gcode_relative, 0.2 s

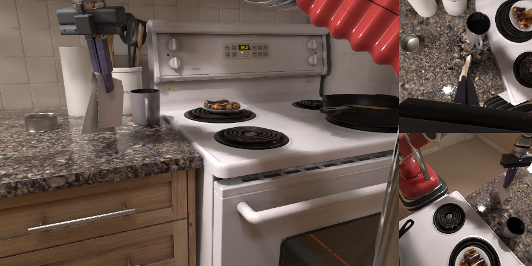R -342 674 1053, 12 21 -97, 88 -47 0, 2. Camera -379 -28 1138, 34 90 -29, 94 -35 0

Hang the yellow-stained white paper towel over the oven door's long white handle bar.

G91 G1 X17.7 Y1.6 Z-0.4 A0.0 B0.0 C3.0 S0.6
